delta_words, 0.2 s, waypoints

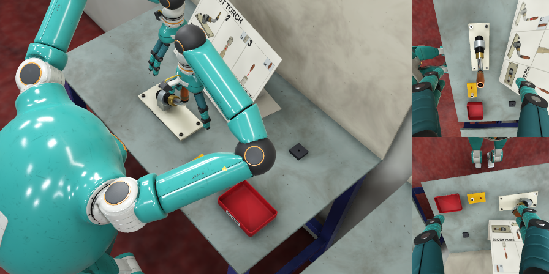R -17 1101 896, 0 100 0, -57 0 82, 126, tips 0 -75 146, 12 74 147, -12 74 147. L -67 1149 1109, 0 100 0, 82 0 57, 126, tips 0 74 146, 12 -73 147, -12 -73 147. Base. Camera 2233, 2 81 58, 100 -2 0

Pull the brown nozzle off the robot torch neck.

R right 0 L right 10 down 8 near 10 close 19t500489503i500509502m500509502
